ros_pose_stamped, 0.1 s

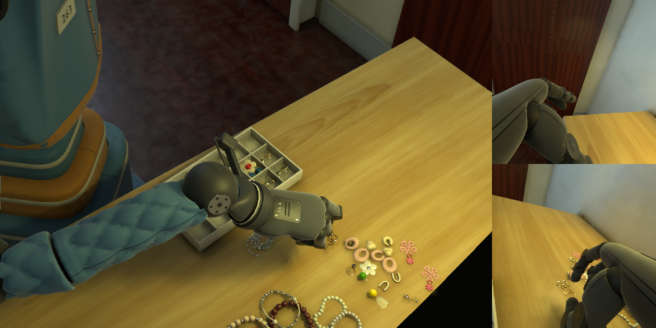R 581 -293 44, 18 28 -94, 98 0 18, 12, tips 18 26 107, 26 65 109, 6 44 75, -13 40 67. L 523 138 275, 57 -53 -63, -70 -72 -2, 96, tips 17 13 122, 29 -106 124, 6 -107 125, -18 -107 121. Camera 531 -858 866, -5 63 -77, 99 13 4
right_pose: {position: {x: 0.5814, y: -0.2928, z: 0.0442}, orientation: {x: -0.688, y: -0.706, z: -0.162, w: 0.034}}
right_gripper: {position: 0.0123}
right_thumb: {thumb_x: 0.0177, thumb_y: 0.0257, thumb_z: 0.1075}
right_index: {index_x: 0.0257, index_y: 0.0655, index_z: 0.1086}
right_middle: {middle_x: 0.0056, middle_y: 0.0437, middle_z: 0.0754}
right_ring: {ring_x: -0.0131, ring_y: 0.0400, ring_z: 0.0669}
left_pose: {position: {x: 0.5235, y: 0.1384, z: 0.2753}, orientation: {x: 0.835, y: -0.344, z: 0.402, w: 0.153}}
left_gripper: {position: 0.0960}
left_thumb: {thumb_x: 0.0168, thumb_y: 0.0126, thumb_z: 0.1220}
left_index: {index_x: 0.0291, index_y: -0.1059, index_z: 0.1235}
left_middle: {middle_x: 0.0056, middle_y: -0.1069, middle_z: 0.1246}
left_ring: {ring_x: -0.0180, ring_y: -0.1070, ring_z: 0.1210}

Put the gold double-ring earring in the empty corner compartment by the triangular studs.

right_pose: {position: {x: 0.5925, y: -0.2928, z: 0.0440}, orientation: {x: -0.675, y: -0.732, z: -0.089, w: 0.018}}
right_gripper: {position: 0.0079}
right_thumb: {thumb_x: 0.0177, thumb_y: 0.0268, thumb_z: 0.1075}
right_index: {index_x: 0.0257, index_y: 0.0655, index_z: 0.1096}
right_middle: {middle_x: 0.0056, middle_y: 0.0437, middle_z: 0.0744}
right_ring: {ring_x: -0.0131, ring_y: 0.0410, ring_z: 0.0669}
left_pose: {position: {x: 0.5235, y: 0.1385, z: 0.2752}, orientation: {x: 0.834, y: -0.344, z: 0.403, w: 0.153}}
